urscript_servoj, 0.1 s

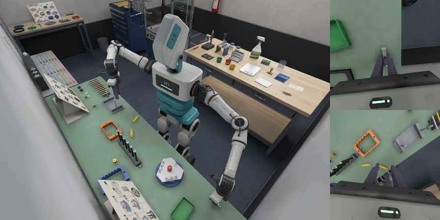R joints 143 64 -123 119 -63 94 106, 354 -295 1110, 0 0 -100, -83 -56 0, 43. L joints 97 70 -123 61 -75 69 70, 440 611 865, 0 0 -100, -99 12 0, 14. Torso joints 400. Base. Camera 874 599 1935, -54 -45 -71, -64 76 0
servoj([2.5019, 1.1123, -2.1481, 2.0848, -1.1047, 1.6402, 1.8468]) # right
rq_move(169) # right
servoj([1.6908, 1.2286, -2.1409, 1.0607, -1.3011, 1.1964, 1.2228]) # left
rq_move(228) # left
set_torso([0.400])
set_base([0.000, 0.000, 0.0000])

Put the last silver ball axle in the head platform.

servoj([1.6982, 1.2344, -2.1405, 1.0677, -1.3068, 1.2023, 1.2253]) # left
rq_move(254) # left
set_base([0.000, 0.000, -0.0002])
